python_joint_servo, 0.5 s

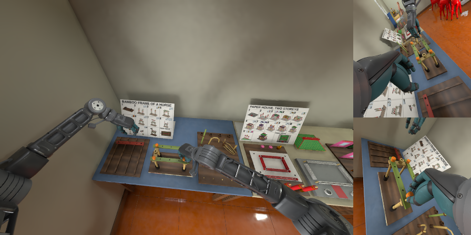R joints 49 35 -69 109 44 -60 23, 488 -14 213, 0 1 -100, 70 72 0, 12, tips 15 33 125, 24 61 125, 7 59 126, -10 41 60. L joints 65 53 -66 75 109 -76 -71, 579 306 282, 0 0 -100, -10 100 1, 36, tips 15 -21 125, 24 -72 125, 6 -72 125, -10 -40 66. Torso joints 444. Base. Camera 237 7 854, 64 6 -76, 9 -100 0
right.servo_j([0.858, 0.613, -1.210, 1.899, 0.770, -1.055, 0.408])
right.gripper.move(0.012)
right.move_thumb(0.015, 0.033, 0.125)
right.move_index(0.024, 0.061, 0.125)
right.move_middle(0.007, 0.059, 0.126)
right.move_ring(-0.010, 0.041, 0.060)
left.servo_j([1.136, 0.932, -1.149, 1.302, 1.909, -1.325, -1.237])
left.gripper.move(0.036)
left.move_thumb(0.015, -0.021, 0.125)
left.move_index(0.024, -0.072, 0.125)
left.move_middle(0.006, -0.072, 0.125)
left.move_ring(-0.010, -0.040, 0.066)
torso.move(0.444)
base.move(0.000, 0.000, 0.000)

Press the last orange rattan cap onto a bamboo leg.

right.servo_j([0.849, 0.630, -1.212, 1.905, 0.766, -1.048, 0.401])
right.gripper.move(0.000)
right.move_thumb(0.015, 0.039, 0.124)
right.move_index(0.024, 0.059, 0.125)
right.move_middle(0.006, 0.056, 0.124)
right.move_ring(-0.010, 0.041, 0.061)
left.move_index(0.024, -0.073, 0.125)
left.move_ring(-0.010, -0.040, 0.065)
